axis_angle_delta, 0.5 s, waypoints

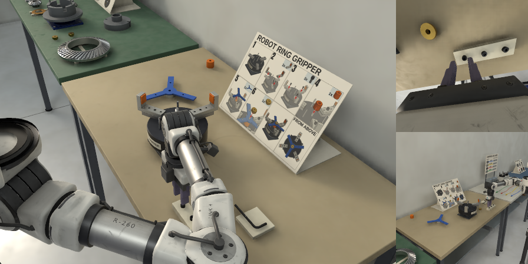R 595 66 58, 1 0 -100, 1 -100 0, 28. Base. Camera 276 -556 796, 41 68 -61, 86 -51 1

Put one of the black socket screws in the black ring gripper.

position: 0.0 -0.7 -2.6; rotation: -0.02 -0.44 -0.90 0.1
base: 0.0 0.0 0.0
